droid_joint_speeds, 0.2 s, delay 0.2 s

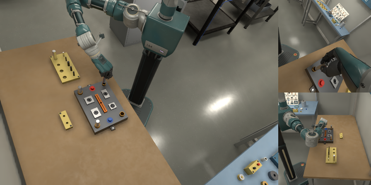R joints 68 88 -77 135 110 -55 -47, 319 -180 135, -1 2 -100, 11 99 2, 6, tips 15 37 124, 24 55 125, 6 61 125, -10 43 56, -22 42 51. Torso joints 731. Base. Camera 934 80 980, -58 -4 -81, -37 91 21

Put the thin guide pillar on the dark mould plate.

[-0.05, -0.01, -0.03, -0.01, -0.05, 0.05, -0.03, 1.00, 0.000, 0.000, 0.000, 0.000, 0.000, 0.000, 0.000, 0.000, 0.000, 0.000, 0.000, 0.000, 0.000, 0.000, 0.000, 0.000, 0.000, 0.000, 0.00]
